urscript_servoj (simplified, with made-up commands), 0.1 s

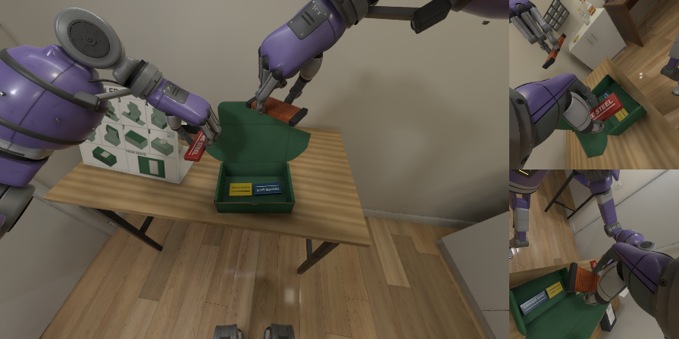R joints 146 43 -103 103 140 -61 -75, 452 -38 1151, 30 17 -94, -50 87 0, 29, tips 15 16 124, 15 76 125, 7 45 63, -10 43 56. L joints 85 45 -39 106 96 -89 -47, 475 128 1043, 18 -2 -98, 12 99 0, 29, tips 15 -20 124, 22 -64 126, 4 -64 126, -13 -57 121. Torso joints 431. Base. Head 0 50. Camera 164 0 1309, 64 0 -76, 0 -100 0
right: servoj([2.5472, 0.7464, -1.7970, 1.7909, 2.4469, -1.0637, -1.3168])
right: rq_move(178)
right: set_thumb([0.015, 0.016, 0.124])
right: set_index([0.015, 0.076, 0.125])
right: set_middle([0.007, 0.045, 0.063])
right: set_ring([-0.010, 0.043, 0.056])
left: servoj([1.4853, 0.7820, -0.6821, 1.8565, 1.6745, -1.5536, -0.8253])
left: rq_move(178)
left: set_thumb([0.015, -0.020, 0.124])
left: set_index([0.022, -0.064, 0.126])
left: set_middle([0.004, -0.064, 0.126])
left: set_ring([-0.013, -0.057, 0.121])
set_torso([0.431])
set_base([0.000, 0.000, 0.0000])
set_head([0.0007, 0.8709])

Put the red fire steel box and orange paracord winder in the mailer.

right: rq_move(218)
right: set_thumb([0.016, 0.033, 0.121])
right: set_index([0.017, 0.058, 0.122])
left: servoj([1.4262, 0.7475, -0.7245, 1.8810, 1.5750, -1.4777, -0.7886])
left: rq_move(217)
left: set_thumb([0.016, -0.040, 0.120])
left: set_index([0.021, -0.053, 0.123])
left: set_middle([0.004, -0.058, 0.124])
left: set_ring([-0.012, -0.057, 0.121])
